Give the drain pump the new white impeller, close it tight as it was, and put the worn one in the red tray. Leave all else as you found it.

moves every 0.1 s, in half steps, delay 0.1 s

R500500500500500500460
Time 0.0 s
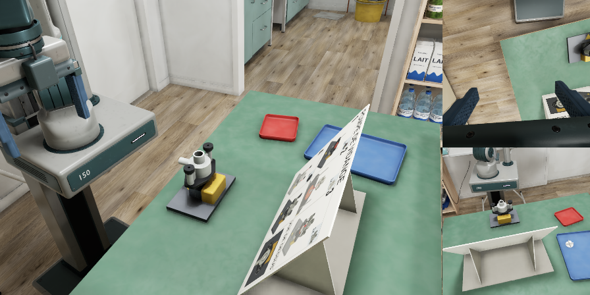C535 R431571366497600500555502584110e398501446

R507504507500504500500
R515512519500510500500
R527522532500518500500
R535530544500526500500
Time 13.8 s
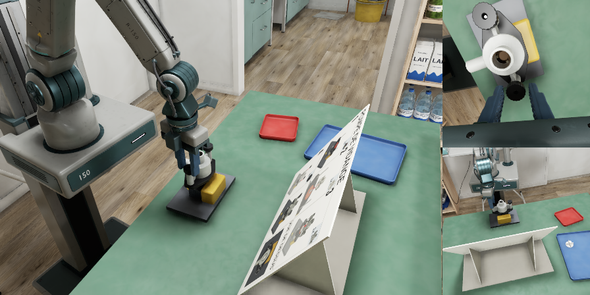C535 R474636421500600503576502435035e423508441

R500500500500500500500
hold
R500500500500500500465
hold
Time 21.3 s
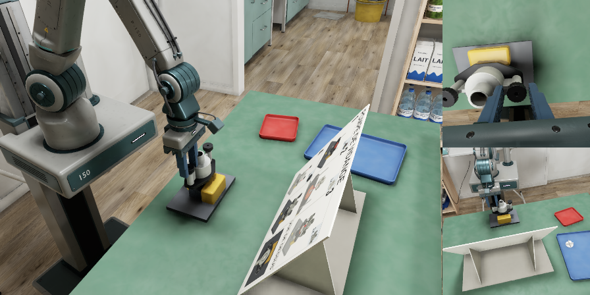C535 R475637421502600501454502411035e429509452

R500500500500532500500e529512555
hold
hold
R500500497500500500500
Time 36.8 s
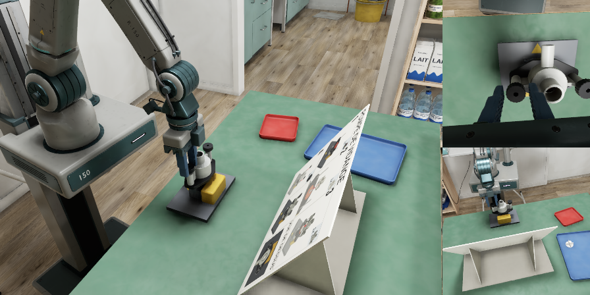C535 R473636421498600499546502589035e425508446

R499500499500608500500
R500500500500608500500
R500500500500608500500
R500500500500608500500
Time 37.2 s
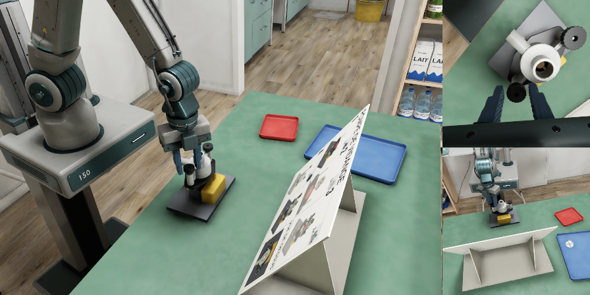C535 R473636421498600501595502531035e427508450

R500500500500608500500
R500502500501608499500
R500502500500608500500
R500500500500608500500
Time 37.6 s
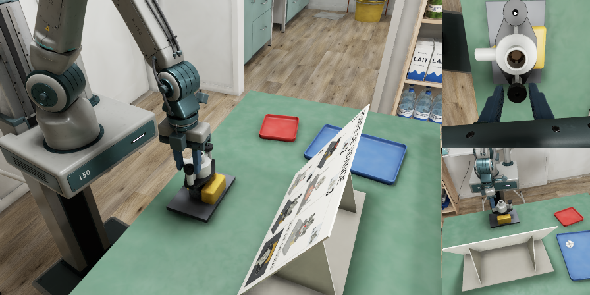C535 R474636422499600503590502456035e430509454

R501500501500606500500
R499500501500608500500
R500500500500608500500
R500500500500608500500
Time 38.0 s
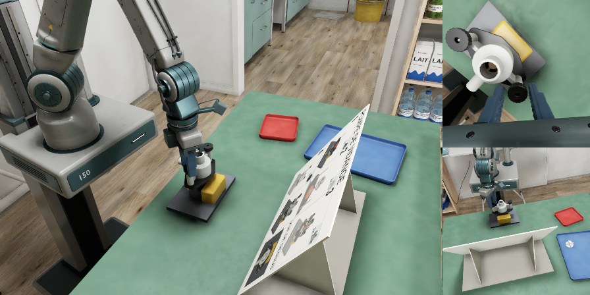C535 R474636422501600503534502406035e433510459

R501500499500606500500
R500502497499594501500
R501500499499580501500
R500500500500560500500e519512532
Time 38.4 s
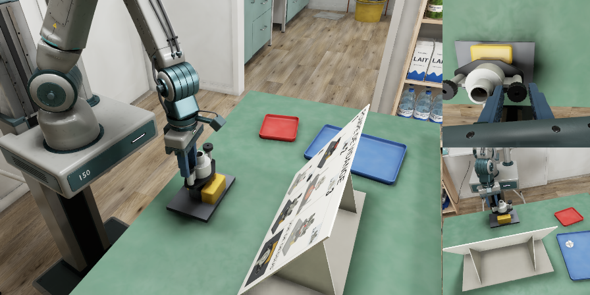C535 R475636421502600501462502408035e436511464

R500500500500540500500
R500500500500520500500e511508523
hold
hold
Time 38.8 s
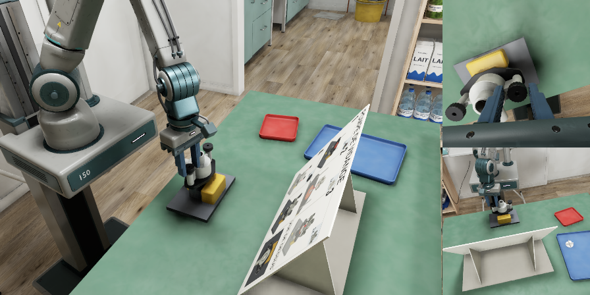C535 R475636421502600500435502424035e439513469

hold
R500500500500500500465
hold
hold
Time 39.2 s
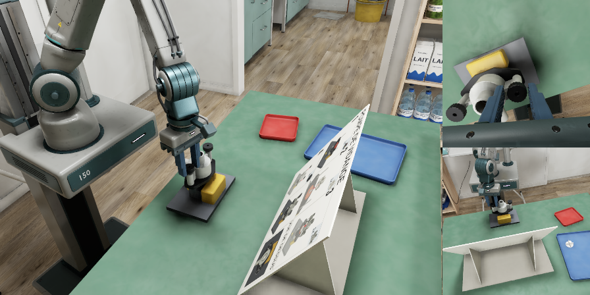C535 R475636421503600500434502425025e439513470

hold
hold
hold
R500500503500480500500
R500498503500458500500
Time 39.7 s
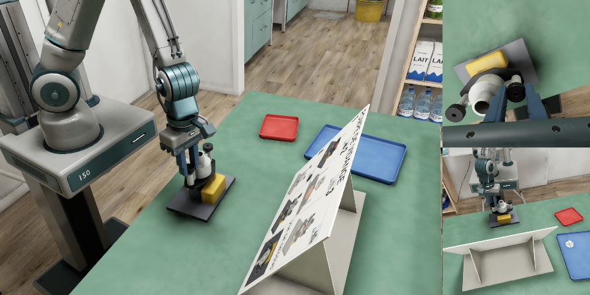C535 R475636421502600500435502424025e439513470

R500498503500436500500
R500498503500420500500
R500500503500406500500
R500500503500396500500
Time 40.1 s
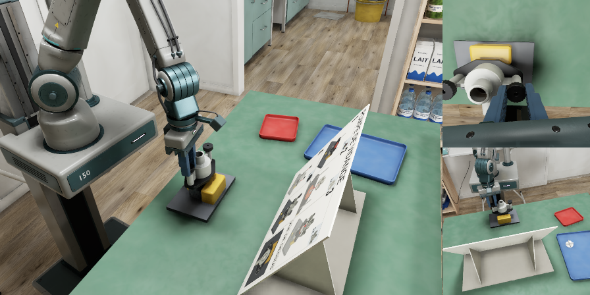C535 R475636421502600501477502403025e437512466

R500500503500390500500
R500498503500390500500
R500498503500390500500
R500498503500390500500
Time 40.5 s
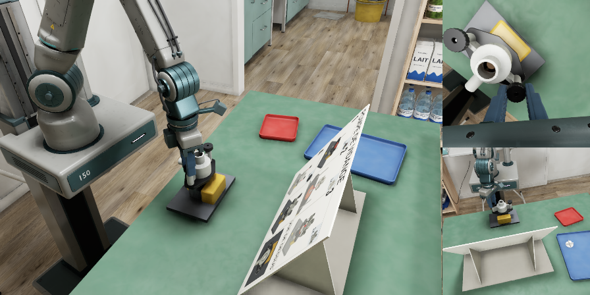C535 R474636421501600502550501414025e433510460

R500498503500390500500
R501498504500390500500
R500498506501390501500
R500498506501390501500
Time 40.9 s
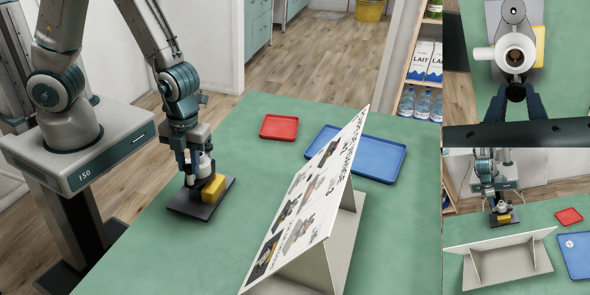C535 R474636421499600502596501473025e430509455

R500498506501390501500
R500498503501390501500
R498498504503390500500
R498498504503390500500
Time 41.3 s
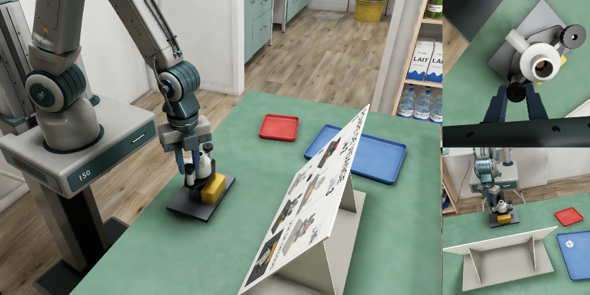C535 R473636421497600500587502548025e428508451

R498498504500390500500
R498500504500390500500
R498500504501390501500
R498500504501390501500
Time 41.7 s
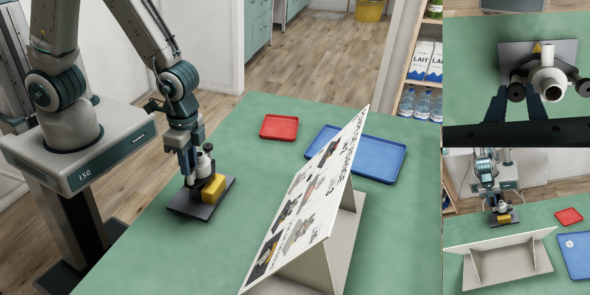C535 R474636420498600498529502596025e425508447

R498500504501390501500
R498500504500390500500
R498500504500390500500
R498500504501390501500
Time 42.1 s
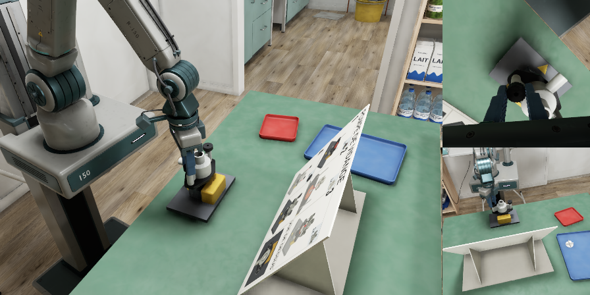C535 R474636420499600497453502588025e424508442

R500498503501392501500
R500498503501392501500
R500498503501390499500
R500500503501390499500
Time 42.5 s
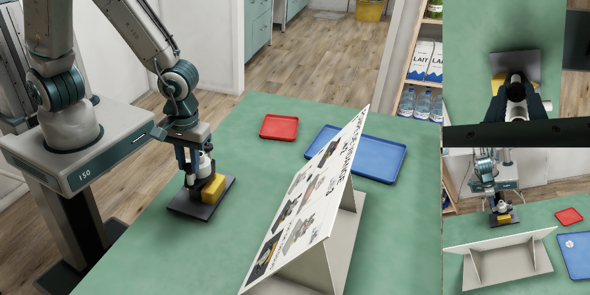C535 R475636420501600497405501531025e422508438

R500500503500390500500
R501500501500394500500
R501500501500404500500
R501500501501420501500
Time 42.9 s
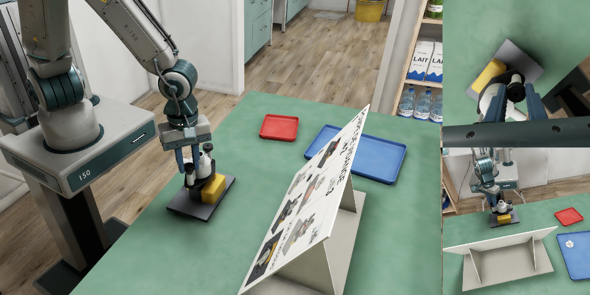C535 R475636421502600498410501457025e419509434

R501500501500440500500
R501500501501460499500
R500500503501478499500
hold
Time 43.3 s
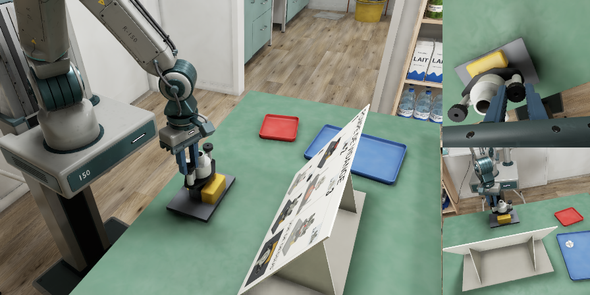C535 R475636421503600500433502425025e418510430

hold
R500490500500504500500
R500480500500508500500
R499470499500516500500
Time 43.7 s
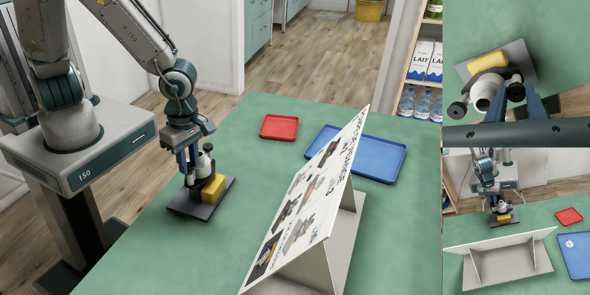C535 R475634421502600499434501425025e417510430

R496470496500522500500
R493476490500528500500
R489486483500532500500
R489494480500534500500
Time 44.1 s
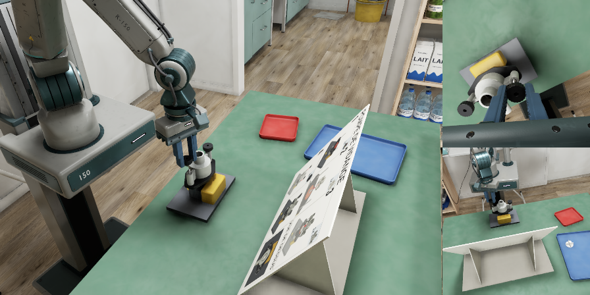C535 R474629420503600499424501434025e414507434

R488500478500536500500
R486502483500536500500
R485502481500534500500
R488500481500534500500
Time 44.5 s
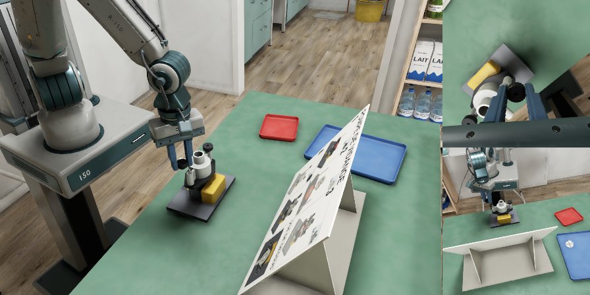C535 R471629416503600499409502458025e413507435

R489498480500534500500
R491498484500530500500
R490498487500526500500
R493500490500520500500
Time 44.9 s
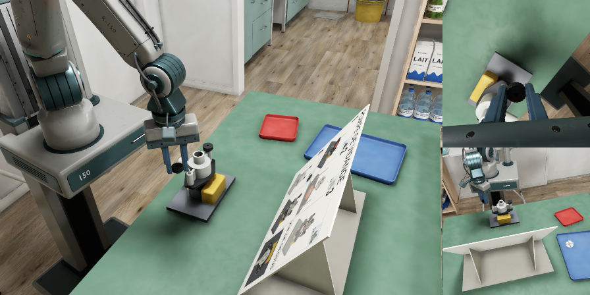C535 R469629412502600498402502480025e412506435

R496502493500512500500
R497502497500506500500
hold
hold
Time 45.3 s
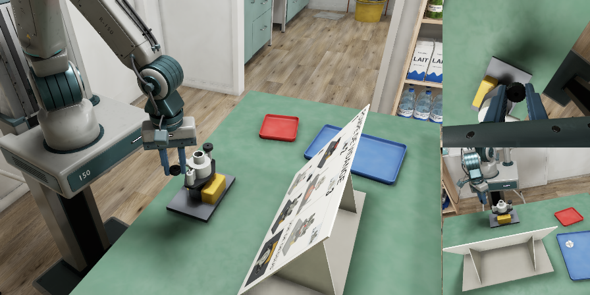C535 R468629410502600498401502488025e412506435

hold
R497502494500506500500
R493504490500514500500
R489508483500522500500
R487510477500528500500
